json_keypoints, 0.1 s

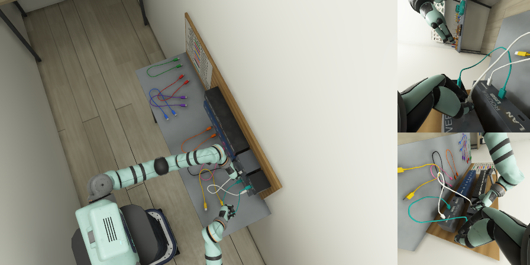R 568 -125 1111, 65 -28 -71, 39 92 0, 0, tips 13 32 105, 13 47 105, 5 36 62. L 682 34 1091, 58 -8 -81, 3 100 -7, 0, tips 15 -29 104, 14 -47 105, 5 -38 53. Base. Camera 332 -170 2576, 17 31 -94, 90 -43 2
{"right": {"points": [489.9, -92.0, 1196.4, 563.8, -134.3, 1111.2, 571.7, -115.9, 1111.3], "thumb": [12.6, 31.8, 104.7], "index": [13.5, 46.9, 105.2], "middle": [5.5, 36.4, 62.0]}, "left": {"points": [612.5, 43.3, 1188.5, 682.4, 44.3, 1090.3, 681.7, 23.9, 1091.8], "thumb": [14.8, -29.4, 103.7], "index": [13.5, -47.2, 105.3], "middle": [5.5, -37.8, 52.7]}, "base": [0.0, 0.0, 0.000]}

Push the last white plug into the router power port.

{"right": {"points": [490.0, -92.0, 1196.3, 563.9, -134.2, 1111.2, 571.8, -115.9, 1111.2], "thumb": [12.3, 31.1, 104.0], "index": [13.3, 47.1, 105.3], "middle": [5.5, 36.0, 61.6]}, "left": {"points": [618.8, 44.6, 1186.4, 689.7, 45.0, 1089.0, 688.8, 25.1, 1090.4], "thumb": [16.6, -58.6, 88.9], "index": [19.5, -17.2, 87.3], "middle": [5.5, -37.4, 52.9]}, "base": [0.1, 0.0, 0.000]}
